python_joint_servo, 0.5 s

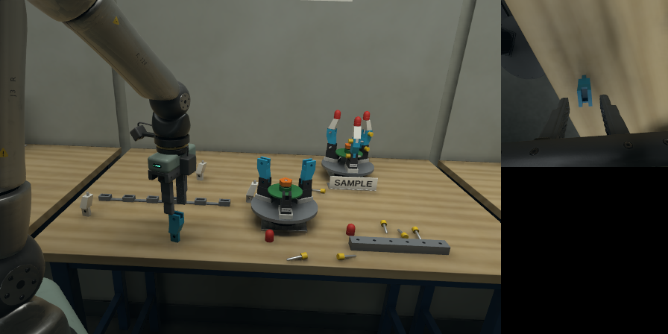R joints -23 6 -3 127 0 47 -97, 381 129 96, 0 0 -100, 89 46 0, 40. Torso joints 462. Base. Camera 19 -498 465, 63 68 -37, 74 -67 3
arm.servo_j([-0.410, 0.097, -0.050, 2.221, 0.006, 0.824, -1.690])
arm.gripper.move(0.040)
torso.move(0.462)
base.move(0.000, 0.000, 0.000)

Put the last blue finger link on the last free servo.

arm.servo_j([-0.411, 0.108, -0.048, 2.228, 0.007, 0.806, -1.687])
